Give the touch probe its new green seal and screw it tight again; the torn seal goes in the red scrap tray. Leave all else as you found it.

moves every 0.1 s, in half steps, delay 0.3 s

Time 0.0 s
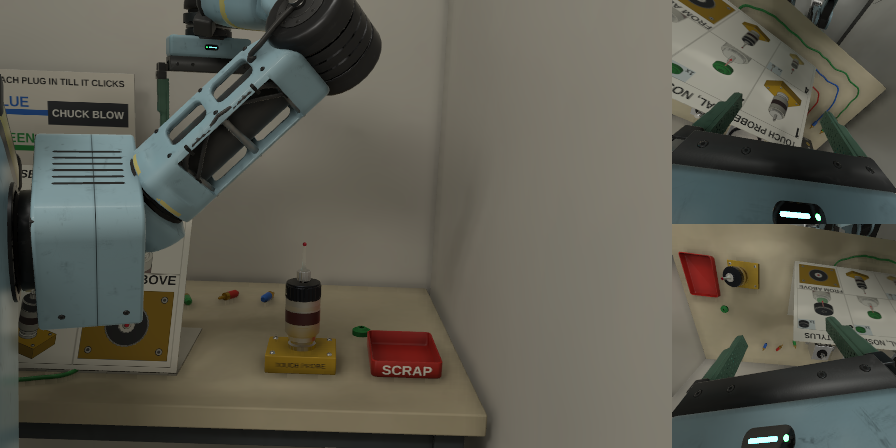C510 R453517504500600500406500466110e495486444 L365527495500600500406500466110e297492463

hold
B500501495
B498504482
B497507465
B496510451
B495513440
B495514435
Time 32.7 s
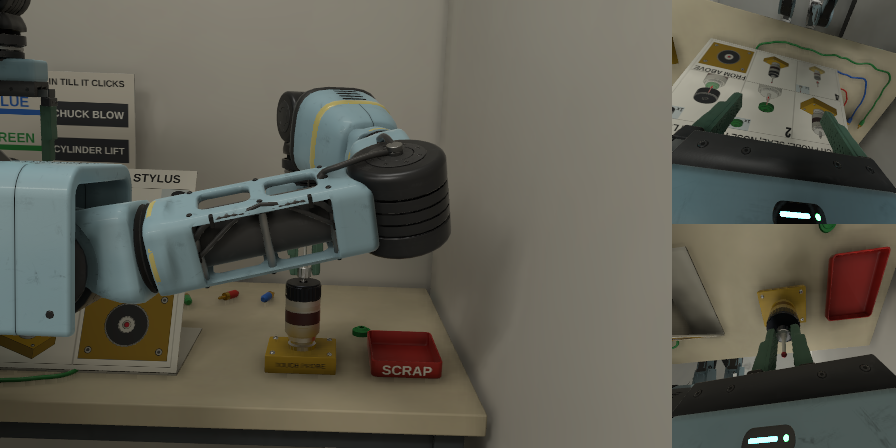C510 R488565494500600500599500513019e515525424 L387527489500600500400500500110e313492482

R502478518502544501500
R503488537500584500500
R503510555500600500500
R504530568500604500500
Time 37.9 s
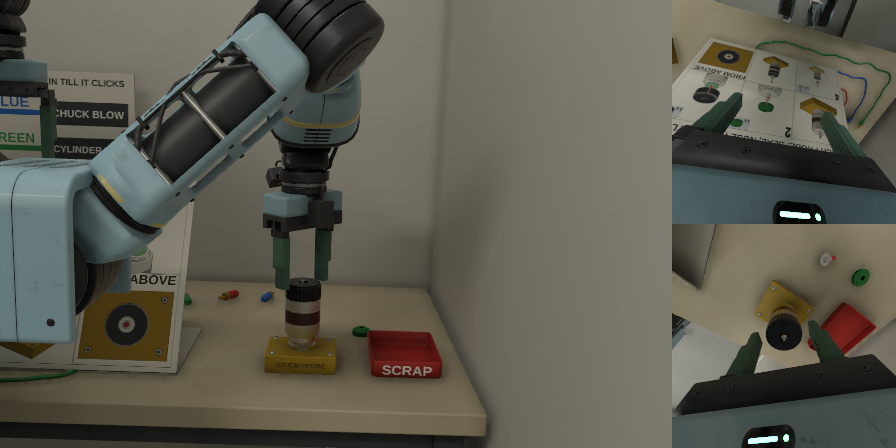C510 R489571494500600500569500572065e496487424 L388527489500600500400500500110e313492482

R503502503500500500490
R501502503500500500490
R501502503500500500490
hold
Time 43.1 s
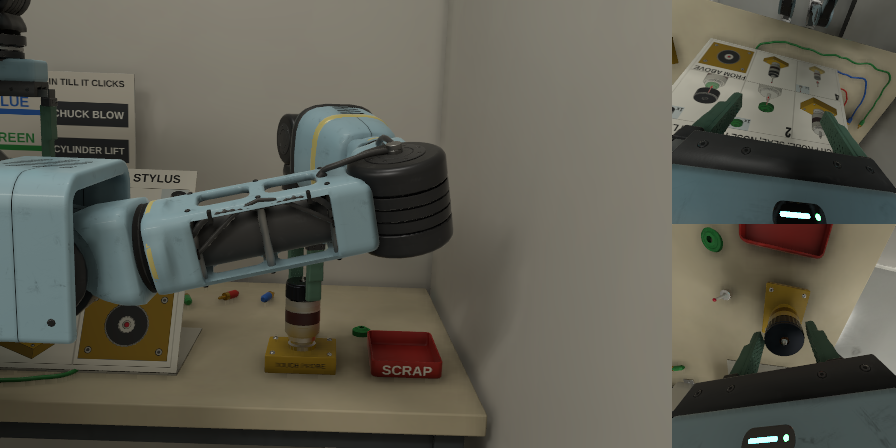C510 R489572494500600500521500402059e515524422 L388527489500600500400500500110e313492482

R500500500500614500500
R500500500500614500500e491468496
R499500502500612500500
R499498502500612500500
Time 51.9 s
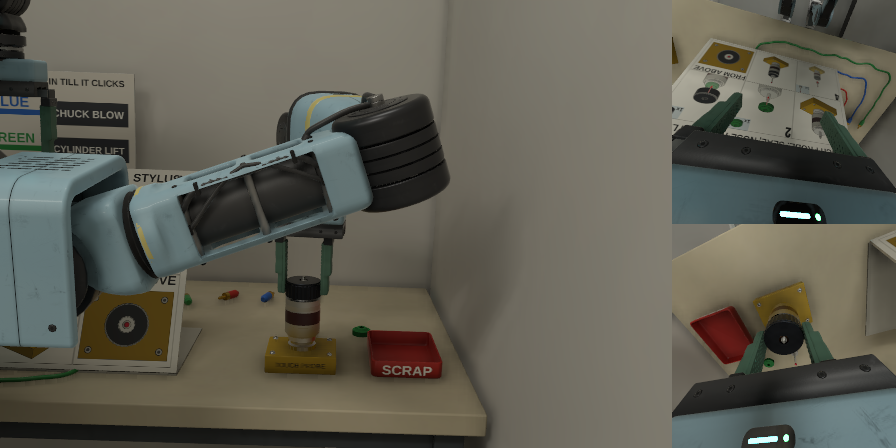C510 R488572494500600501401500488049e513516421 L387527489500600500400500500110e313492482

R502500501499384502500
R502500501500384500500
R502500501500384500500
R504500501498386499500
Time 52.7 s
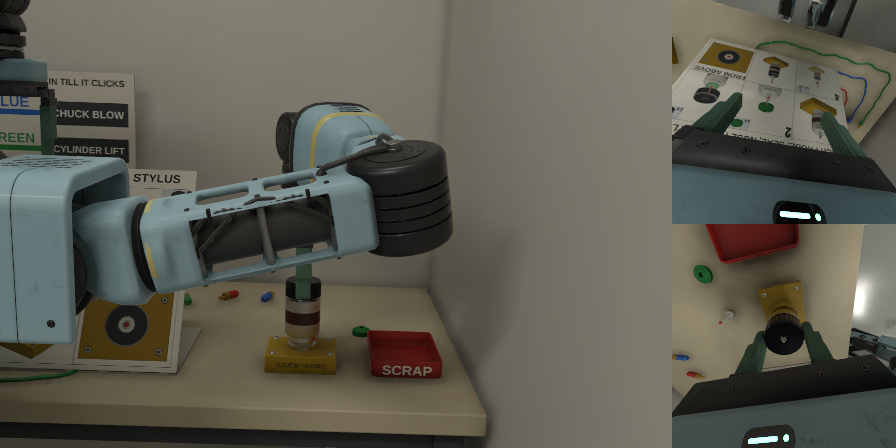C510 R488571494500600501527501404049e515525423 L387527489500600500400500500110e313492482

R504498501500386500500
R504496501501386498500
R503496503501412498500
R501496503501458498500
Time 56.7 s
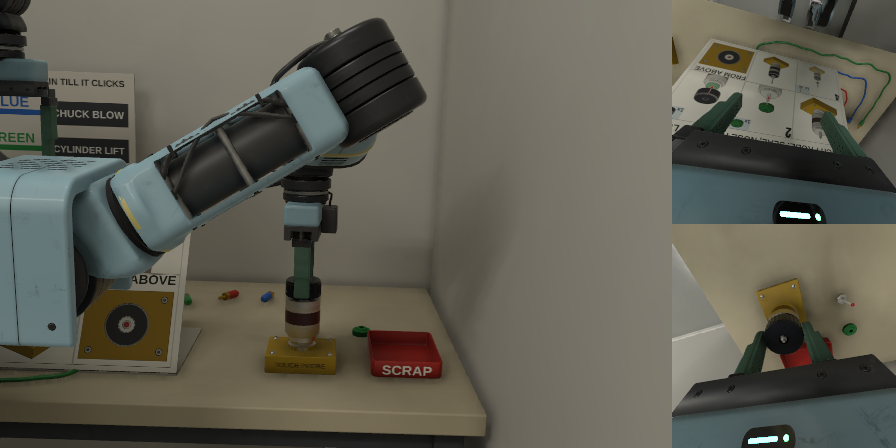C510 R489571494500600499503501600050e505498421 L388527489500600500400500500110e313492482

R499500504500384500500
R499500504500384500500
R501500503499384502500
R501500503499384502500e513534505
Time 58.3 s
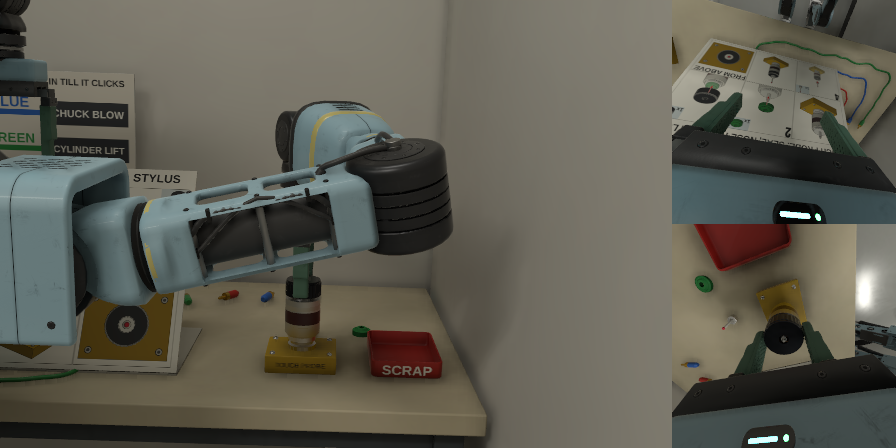C510 R488571494500600501526501403050e515525422 L387527489500600500400500500110e313492482

R504496501498386499500
R504494501498386499500
R503492503501392498500
R501494503501432498500
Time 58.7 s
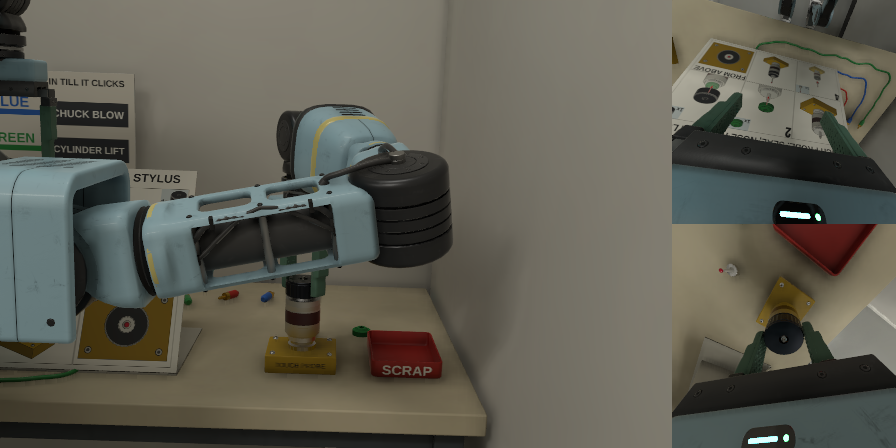C510 R488571494499600500585501447050e516528423 L387527489500600500400500500110e313492482

hold
R500498500500496500500
hold
hold
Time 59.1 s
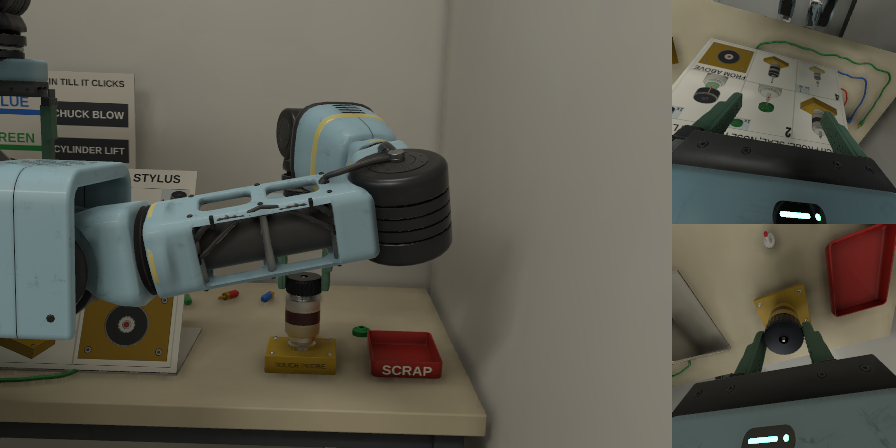C510 R488570495500600500600500496050e516527423 L388527489500600500400500500110e313492482

R500470500
R497444501500508500500
R486444514500548500500
R473460530500592500500
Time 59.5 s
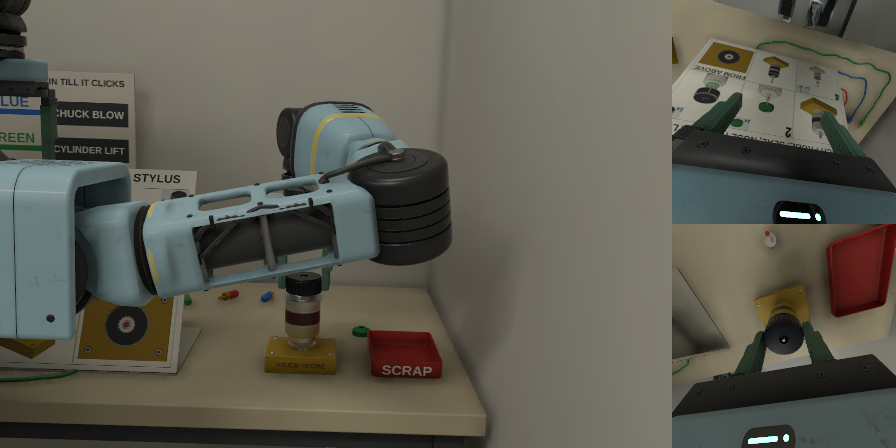C510 R489568495500600500600500496050e515525423 L388527489500600500400500500110e313492482

R460478549500612500500
R451496561502616501500
R451508561502616501500
R454514553502616501500
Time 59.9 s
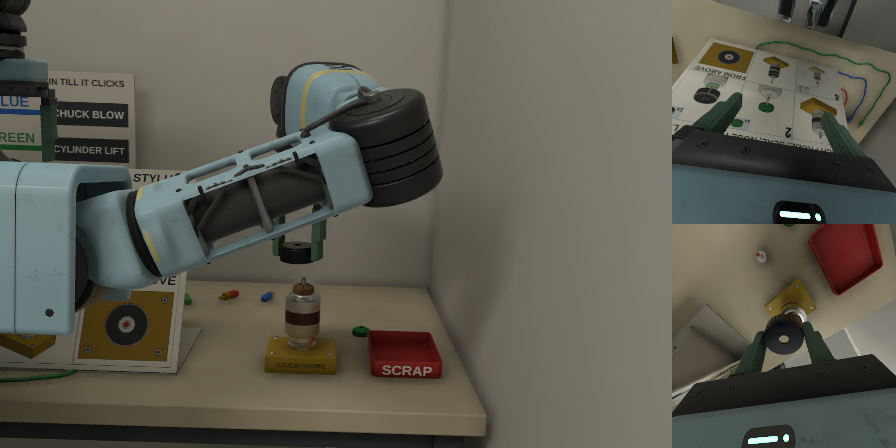C510 R484559501500600500581500442050e509508429 L388527489500600500400500500110e313492482

R462526543502616501500
R471538536502616501500e456464541
R481550527502616501500e459470536
R487560517500618500500e464478531
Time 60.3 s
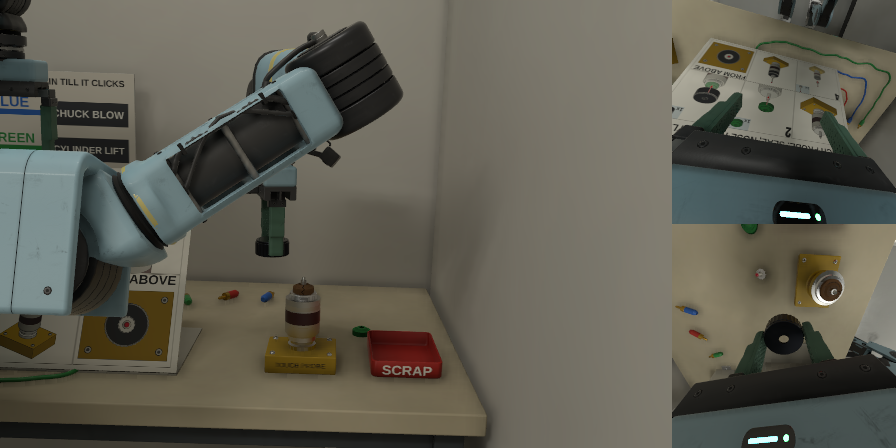C510 R474562512500600500506500400050e498495440 L387527489500600500400500500110e313492482

R493572506500616500500e469484531
R499576502502616501500e468486533
R502578501502616501500e464490538
R500578500500608500500
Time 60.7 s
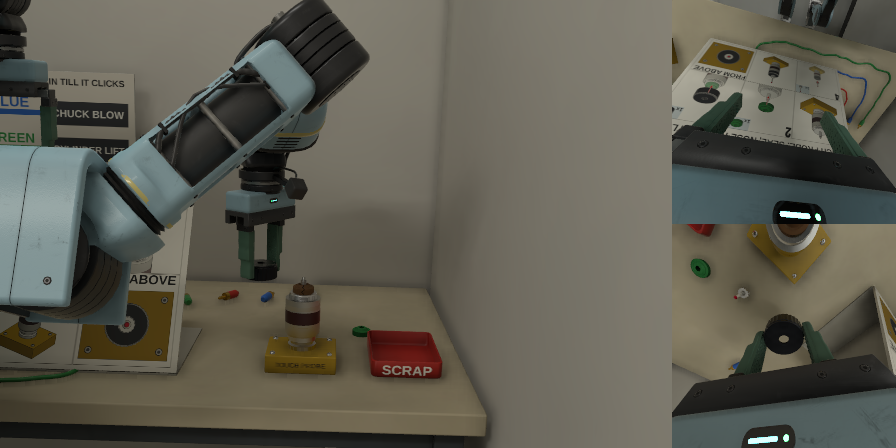C510 R471575516500600500427500432050e490490449 L388527489500600500400500500110e313492482

R498566499500568500500e487514534
R500552500e512526520
R501534498e517526511
R501520498500500500500e514518503
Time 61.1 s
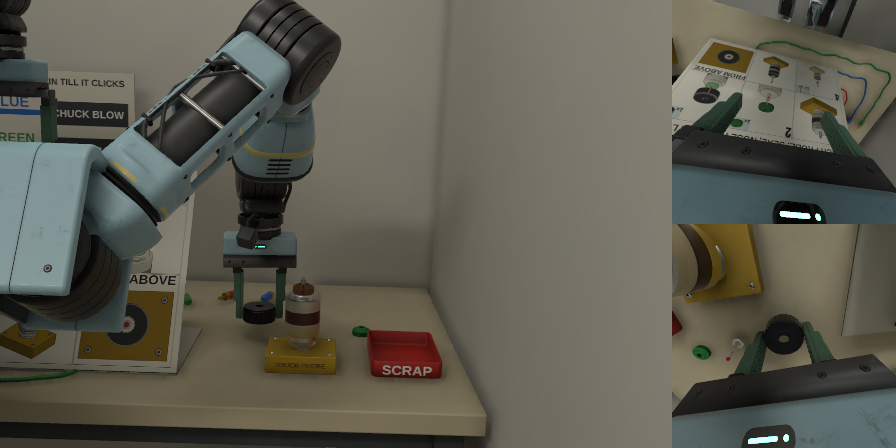C510 R471592516500600500400500498050e484490457 L387527489500600500400500500110e313492482

R500508500
hold
hold
hold
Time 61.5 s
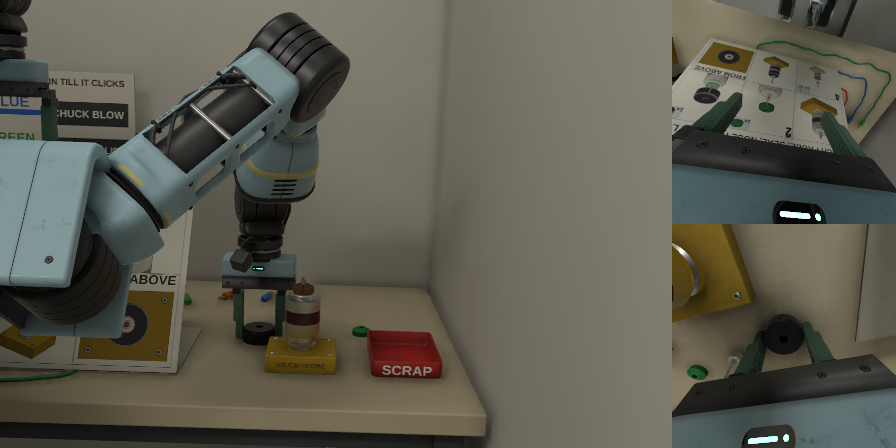C510 R472597516500600500400500500050e487494458 L388527489500600500400500500110e313492482

R500502500500500500513
hold
hold
hold
R500486500e510500491
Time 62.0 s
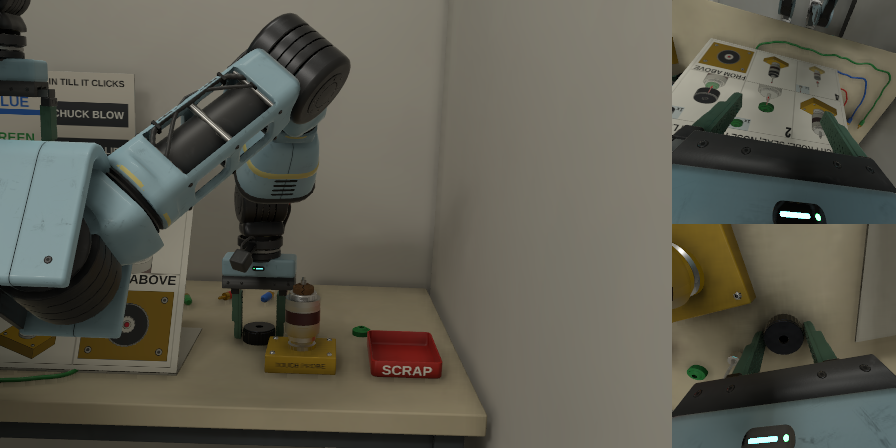C510 R471597516500600500400500500063e487494458 L387527489500600500400500500110e313492482

R500462500e525504475
R500434500500500500482e535506460
R501412498e530500456
R503398499
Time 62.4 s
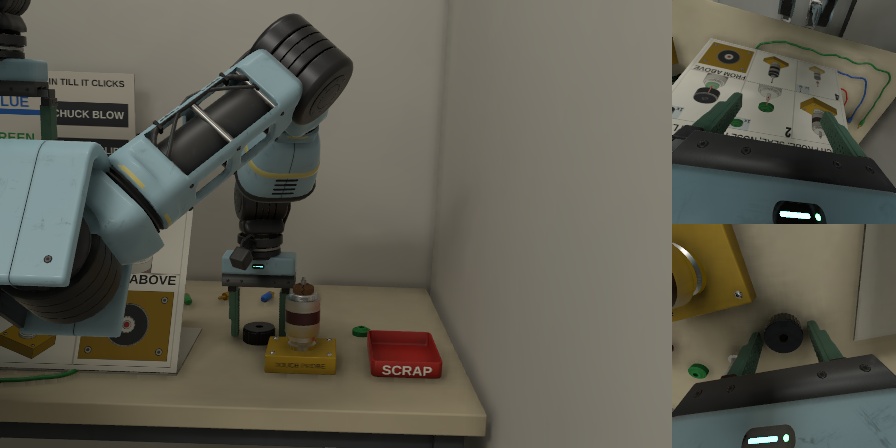C510 R471593516500600500400500500063e489494456 L387527489500600500400500500110e313492482

R503396497
R511406483
R529418464
R547440445
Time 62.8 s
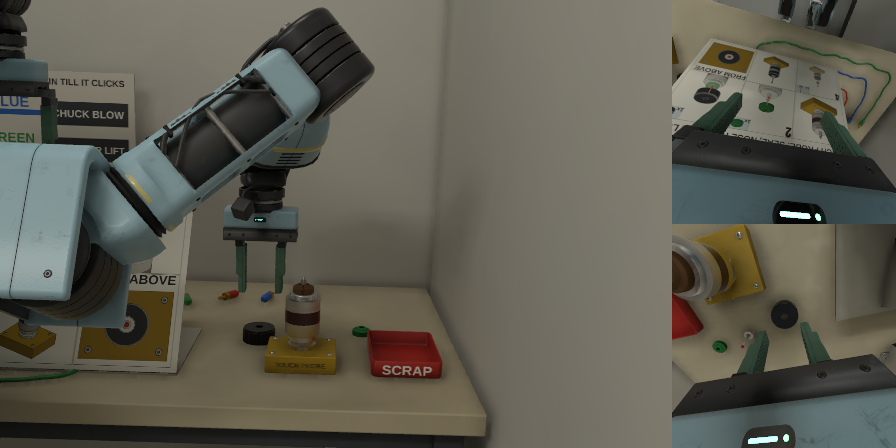C510 R472572516500600500400500500045e493492447 L388527489500600500400500500110e313492482

R559466429500502500500e537512416
R563498426e538524418
R555526433
R539544453
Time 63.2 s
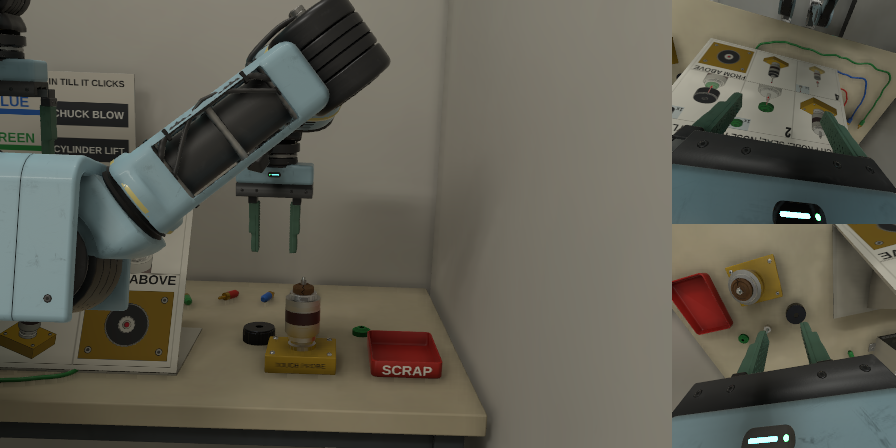C510 R481559505500600501400500500045e499492431 L388527489500600500400500500110e313492482

R519548479
R506542496
R500530500
R500516500
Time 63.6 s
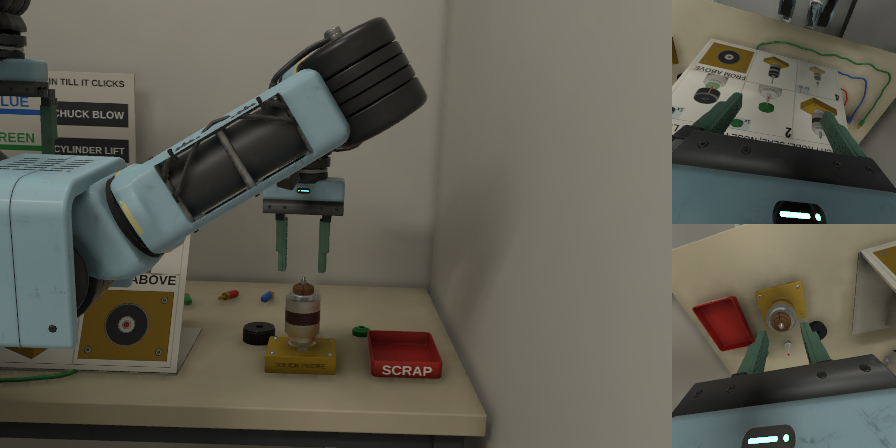C510 R489568494499600501400499500045e505499420 L388527489500600500400500500110e313492482

hold
R500502500
R500502500500500500480
hold
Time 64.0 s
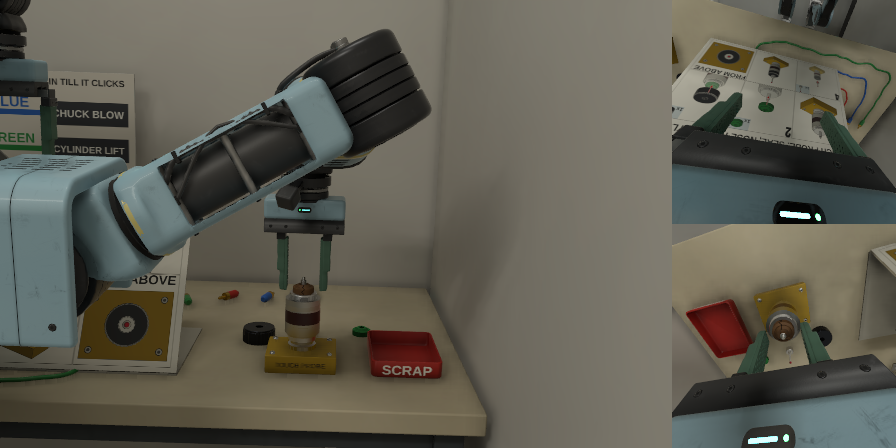C510 R489571494500600500400500500045e506500421 L388527489500600500400500500110e313492482

hold
hold
hold
R500500500500500500495
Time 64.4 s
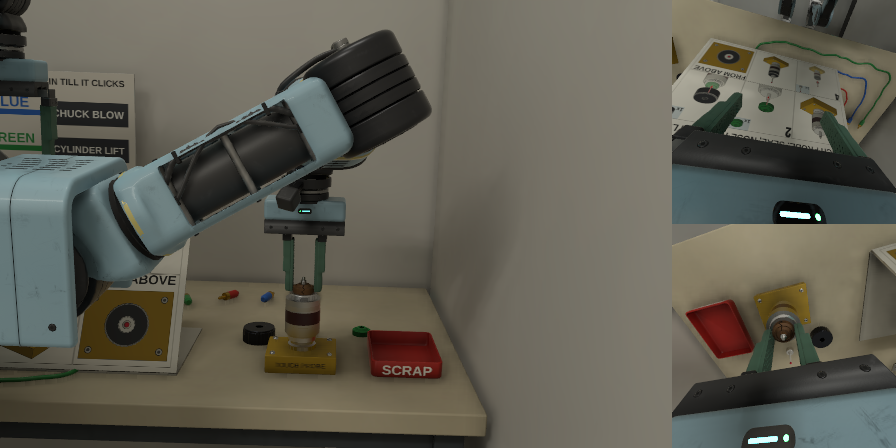C510 R489571494500600500400500500029e506501421 L388527489500600500400500500110e313492482

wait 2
R498474499500500500507
R504452501
R530446505
R561454508
R585474513
R597494516e507512509
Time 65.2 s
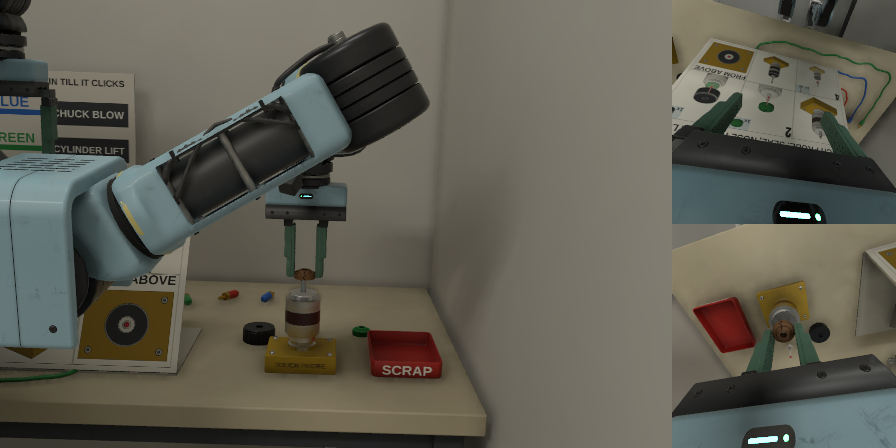C510 R493561495500600501400500500029e505499420 L387527489500600500400500500110e313492482

R599510514
R595520515
R583546513
R565572510
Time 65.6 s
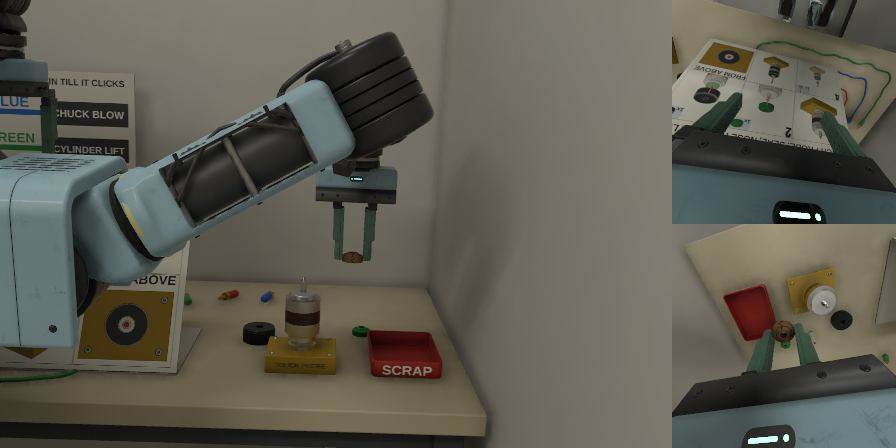C510 R511560498499600500400499500029e507502421 L388527489500600500400500500110e313492482

R538590506
R518596505e513536511
R506582502
R500558500
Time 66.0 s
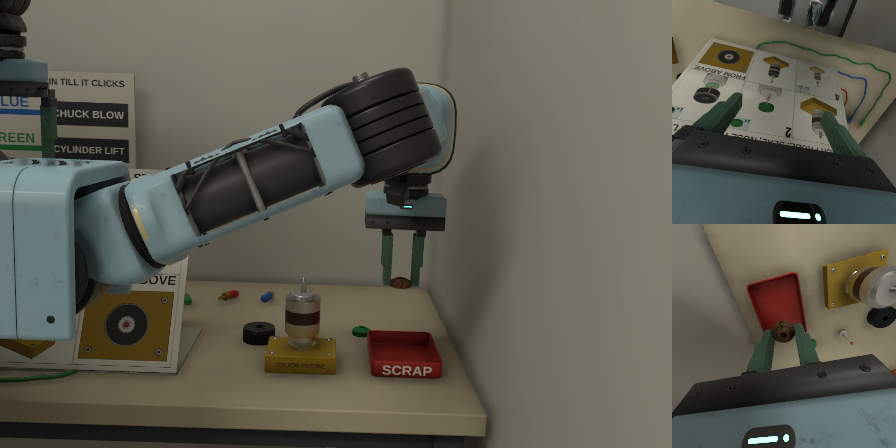C510 R525574500500600500400500500029e511511425 L388527489500600500400500500110e313492482

R500532500
R500512500
hold
hold
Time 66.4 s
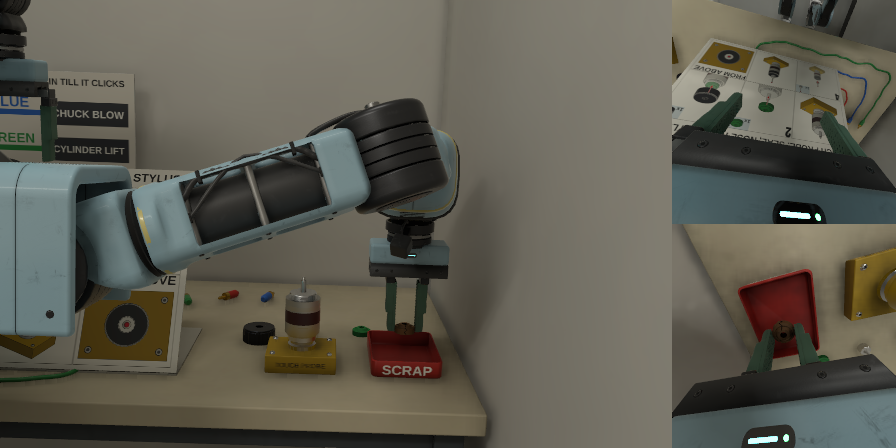C510 R526588500500600500400500500029e512516426 L388527489500600500400500500110e313492482

hold
R500528500
R500552500
R500546500
R499524502
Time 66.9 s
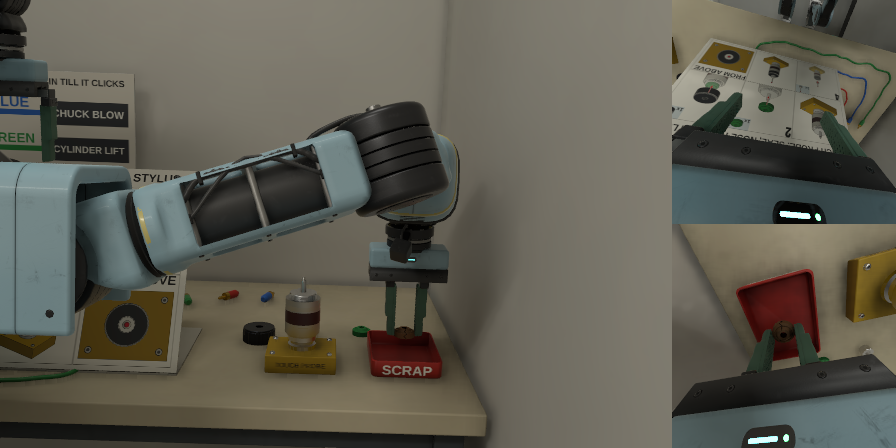C510 R526590500500600501400500500029e513517426 L387527489500600500400500500110e313492482

R500508500
hold
R500500500
hold
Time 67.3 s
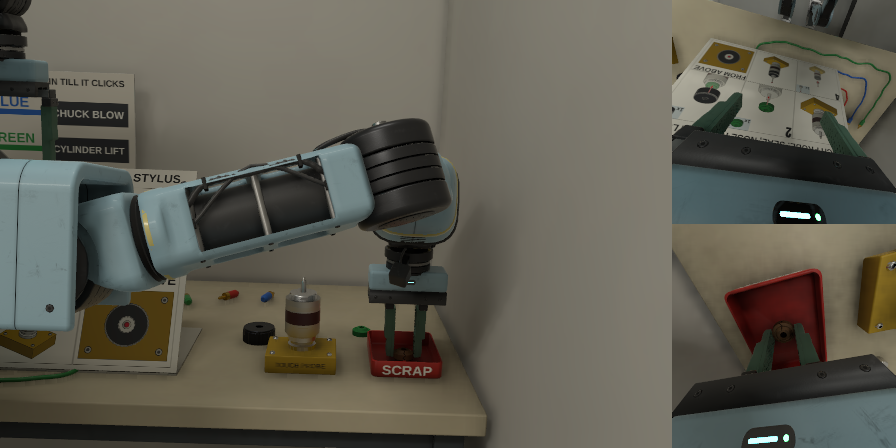C510 R526597500500600500400500500029e514520427 L388527489500600500400500500110e313492482

R500500500498500499513
hold
hold
hold
R500496500
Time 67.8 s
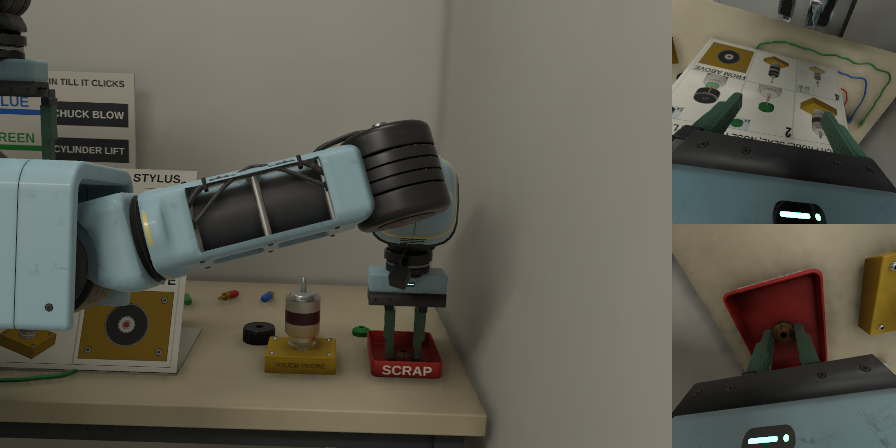C510 R526597500500600500400500500038e514520427 L388527489500600500400500500110e313492482

R500474500
R498454506500500500503
R484456530
R471466559
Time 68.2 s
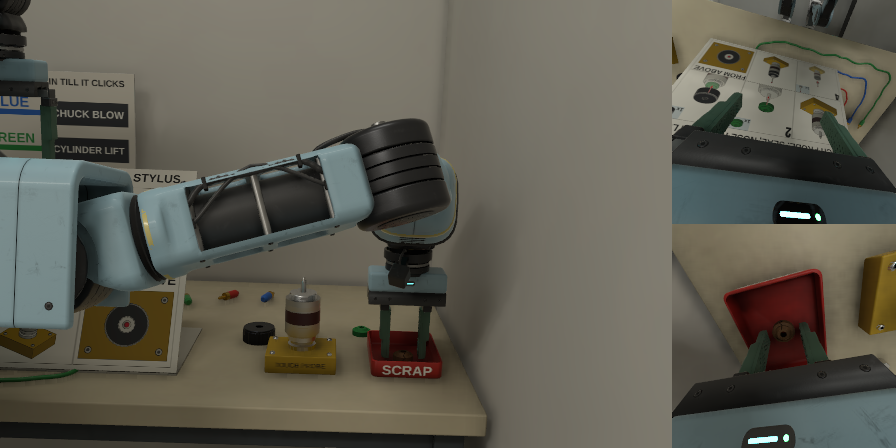C510 R526596500500600500400500500042e513519427 L388527489500600500400500500110e313492482

R460482583e463460586
R451494599e450462603
R452502593502498501500e453482595
R461504573e462496571
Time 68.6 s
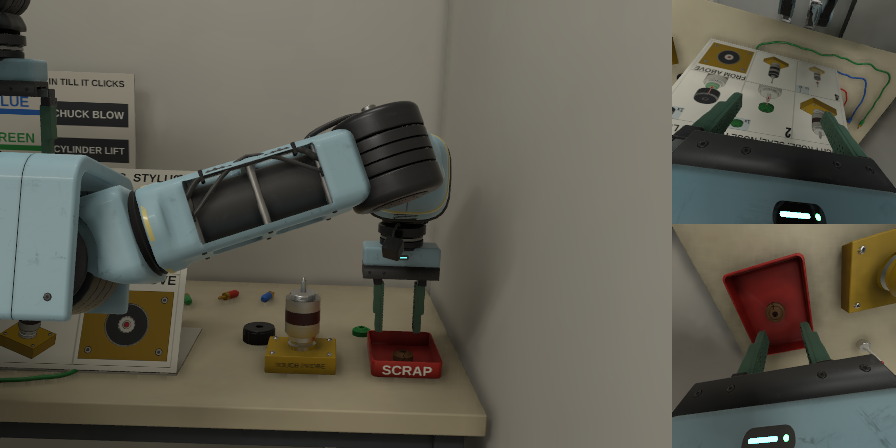C510 R522587509500600500400500500045e509513438 L388527489500600500400500500110e313492482

R476502546
R489500524
hold
hold
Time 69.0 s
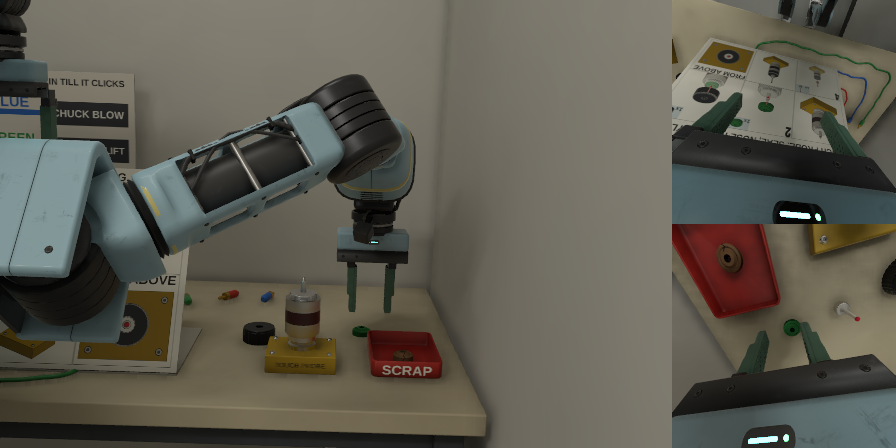C510 R513587527501600500400501500045e500510455 L387527489500600500400500500110e313492482

hold
R498532499
R496560499499500502500
R497554497
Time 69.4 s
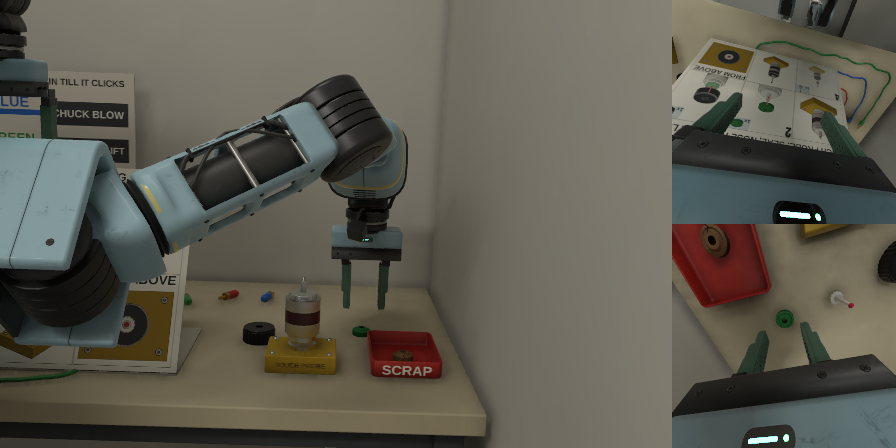C510 R513587528501600500400501499045e500510456 L388527489500600500400500500110e313492482

R498528499
hold
R500502500
hold
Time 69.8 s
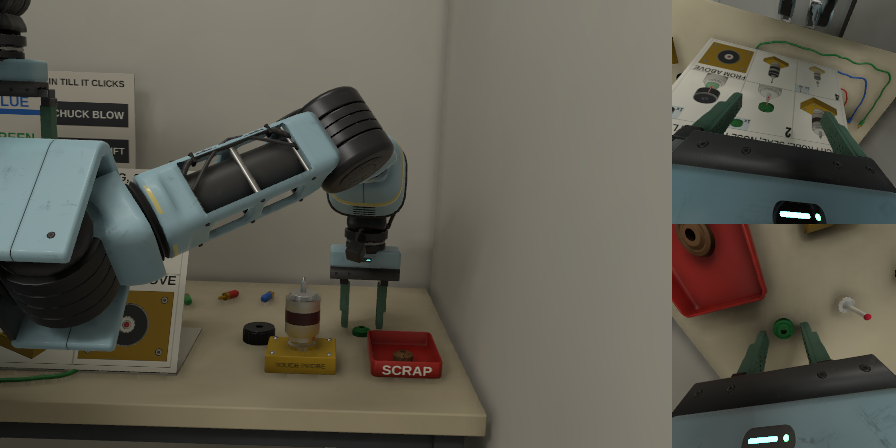C510 R512597528500600500400500500045e500514457 L388527489500600500400500500110e313492482

hold
R500500500500500500480
hold
hold
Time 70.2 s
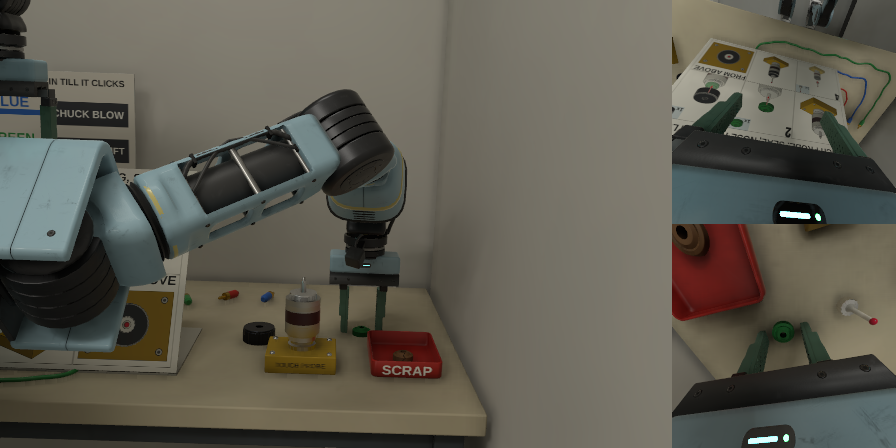C510 R512597528500600500400500499045e500515457 L388527489500600500400500500110e313492482

hold
hold
hold
R500480500500500500497
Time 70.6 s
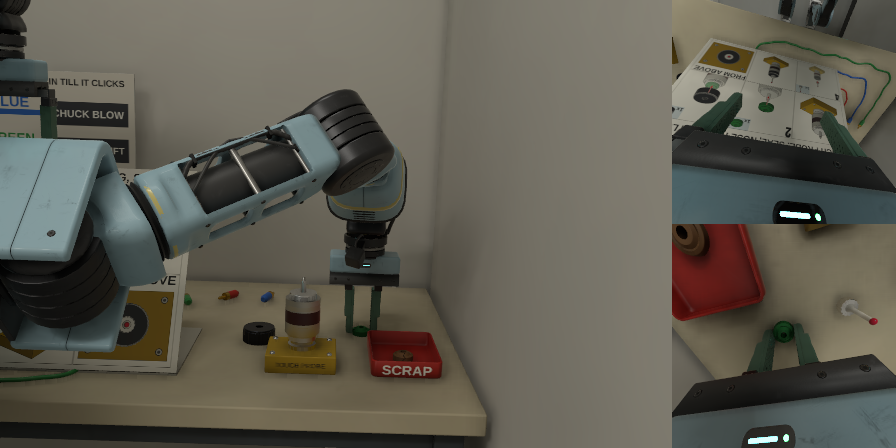C510 R512597528500600500400500499027e500515457 L388527489500600500400500500110e313492482

R500456500
R500424500
R498398499500500500497
R496388494e489454479
R489392483
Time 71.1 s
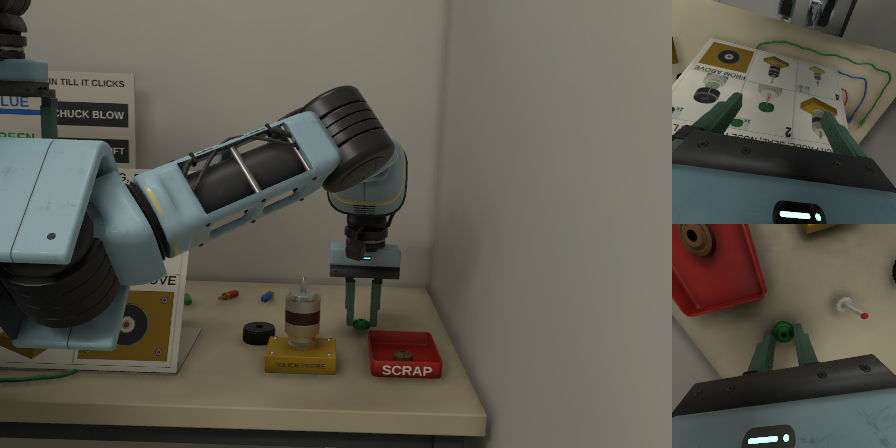C510 R512591528500600500400500500027e500511455 L388527489500600500400500500110e313492482

R474408462500500500497
R460430437
R448458418
R443484409498502499500e523488412
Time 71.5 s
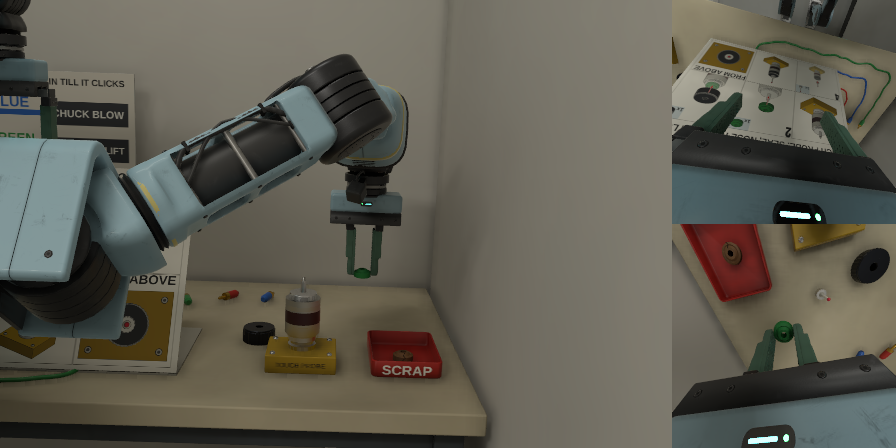C510 R510567525500600500400500500026e499502448 L387527489500600500400500500110e313492482

R440498406e520496415
R440502411e517504421
R452510430
R468518454
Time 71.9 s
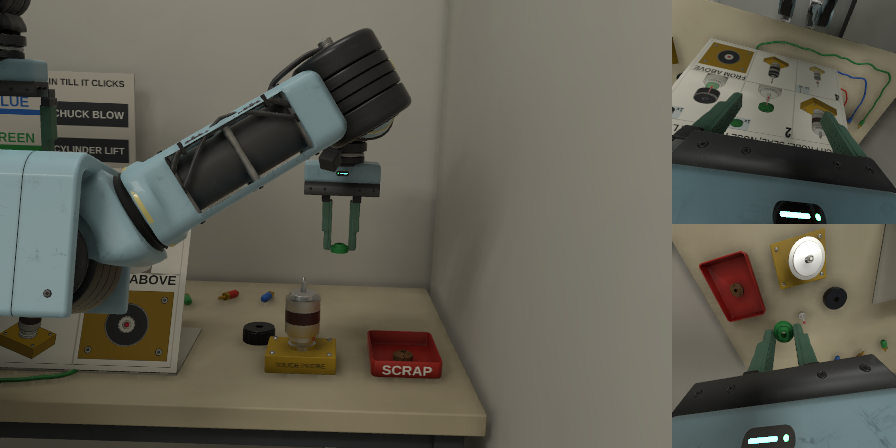C510 R498559508500600501400500500026e504499429 L388527489500600500400500500110e313492482

R485518477
R494510493
hold
hold
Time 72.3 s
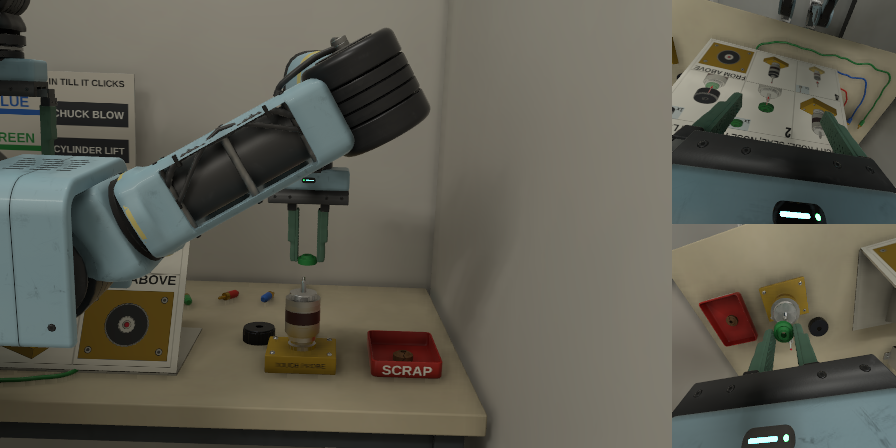C510 R489562495500600501400500500026e506501420 L387527489500600500400500500110e313492482

hold
R502512501
R502522501
R500528500
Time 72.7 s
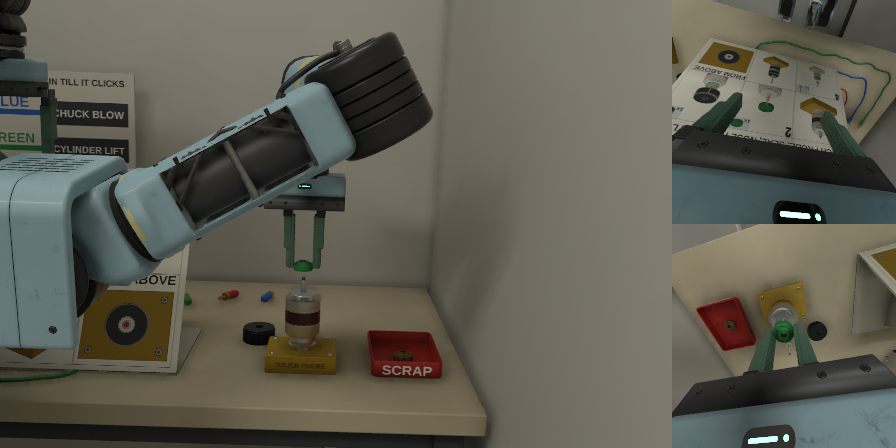C510 R488562494500600500400500500026e506501420 L387527489500600500400500500110e313492482

R500528500
R500528500
R500530500
R499522502
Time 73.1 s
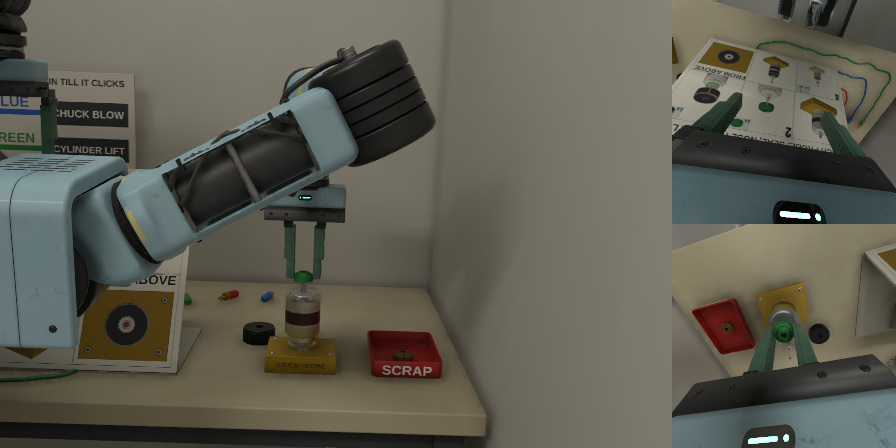C510 R489567494500600500400500500027e507503421 L388527489500600500400500500110e313492482

hold
R499506502500500500507
hold
hold
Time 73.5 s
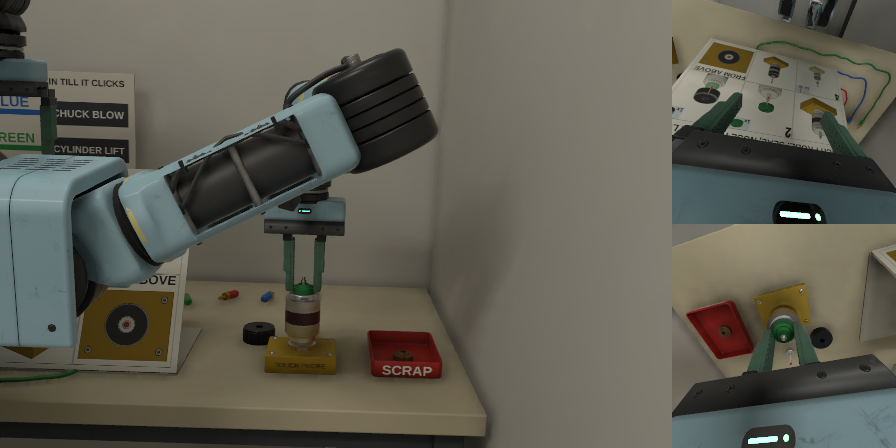C510 R488571494500600500400500500028e508504421 L387527489500600500400500500110e313492482

hold
hold
R499506502500500500514
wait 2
R500498500
R500484500
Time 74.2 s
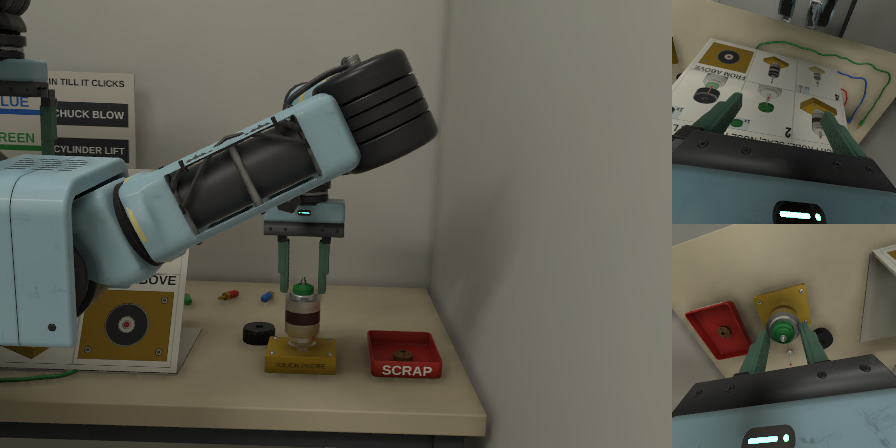C510 R488572495500600500400500500042e508504421 L388527489500600500400500500110e313492482

R500460500
R489446513500500500524
R469446535
R453464557
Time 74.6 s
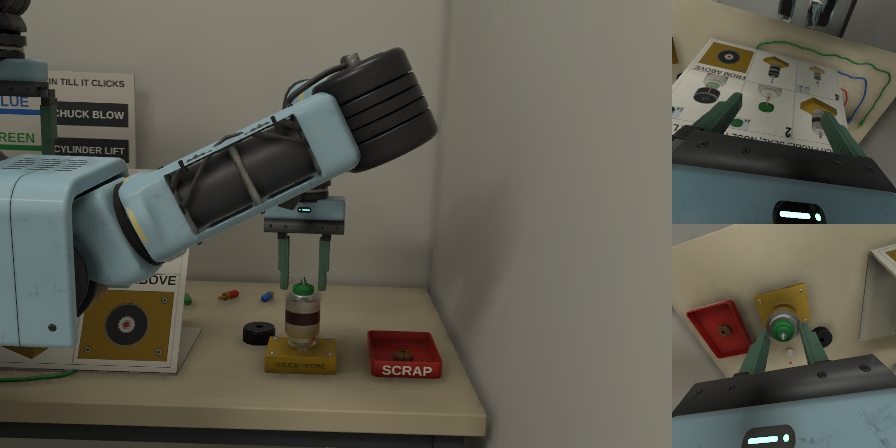C510 R488568495500600500400500500042e507503421 L388527489500600500400500500110e313492482

R440488573
R437520574
R445550565
R463574546
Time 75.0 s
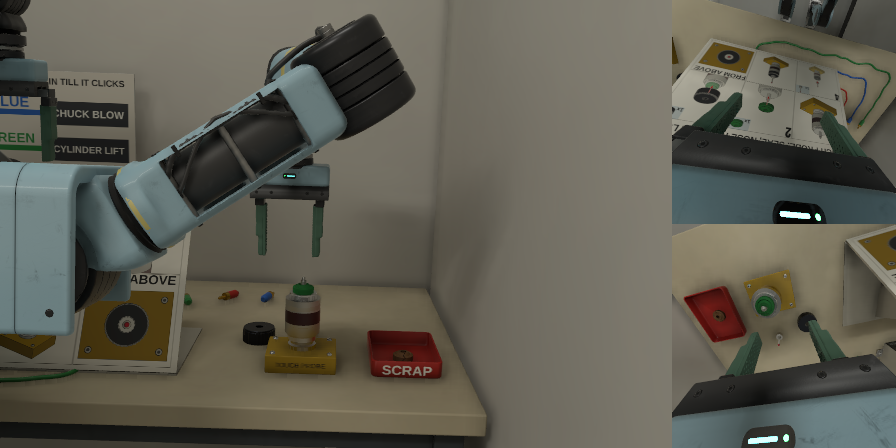C510 R480560506500600499400500500066e500494433 L387527489500600500400500500110e313492482

R483592523e494518543
R497592507e502522529
R502574501e504520519
R501546498502500501500
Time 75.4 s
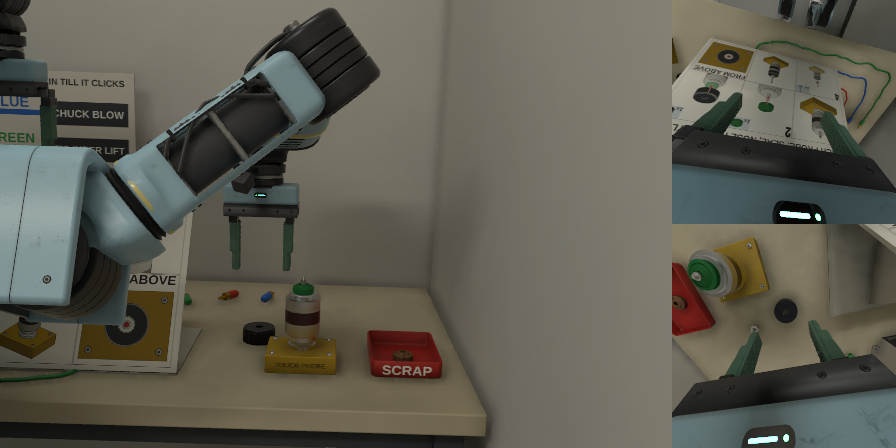C510 R471574516501600499400501500066e495495448 L387527489500600500400500500110e313492482

R500522500
hold
hold
hold
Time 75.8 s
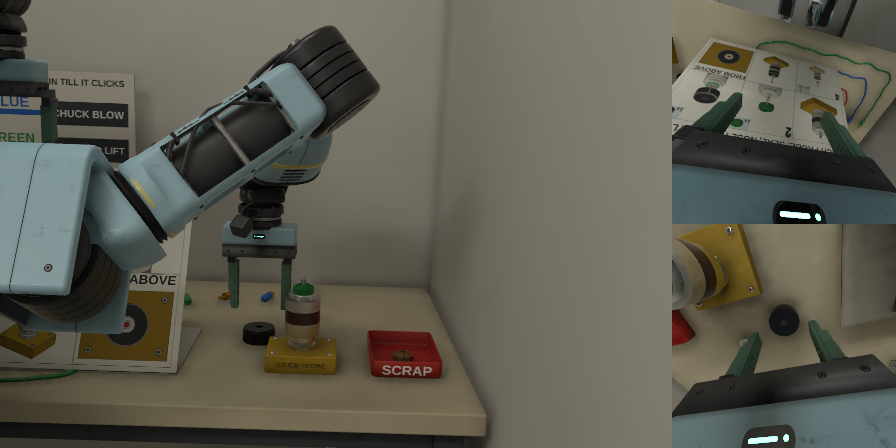C510 R471585516500600500400500500066e495498451 L387527489500600500400500500110e313492482

R500536500
R500568500
R503560499
R500530500
R500510500
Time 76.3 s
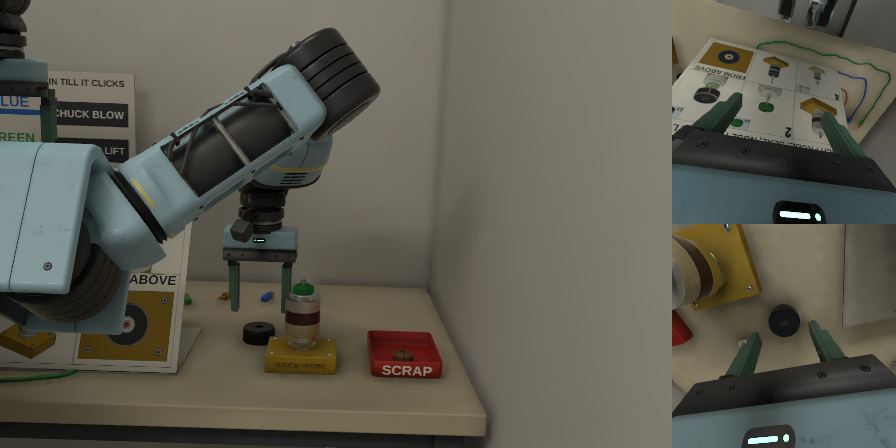C510 R471591516500600500400500500066e495501454 L387527489500600500400500500110e313492482

hold
R500500500
hold
R500500500500500500460
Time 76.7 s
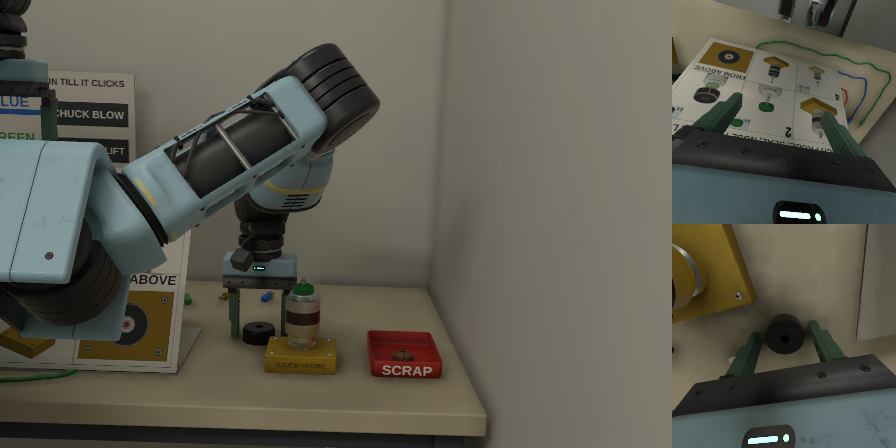C510 R472597516500600500400500500066e495502455 L387527489500600500400500500110e313492482

R500500500500500500460
R500500500500500500460
R500500500500500500460
R500500500500500500490
R500500500500500500490
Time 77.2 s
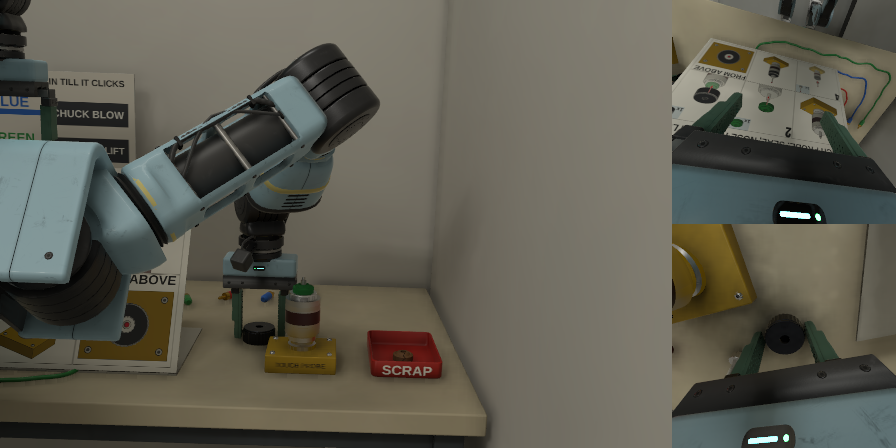C510 R472597516500600500400500500050e495502455 L387527489500600500400500500110e313492482

R500500500500500500490
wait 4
R500480500
R500458500500492500500
R500438500500454500500
R501428498500414500500
R500422500500396500500e514498473
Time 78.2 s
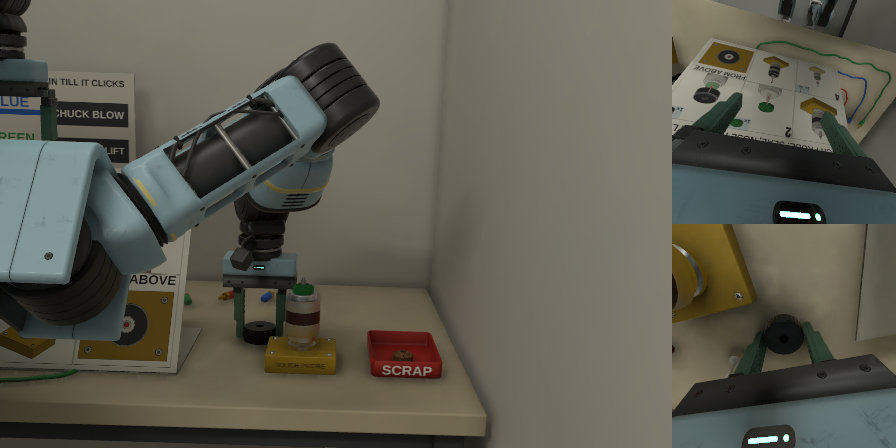C510 R472594516500600500400500499050e496501453 L388527489500600500400500500110e313492482

R500422500500392500500e510498478
R501426496500392500500e512502481
R505432493498392499500
R512440485500392500500
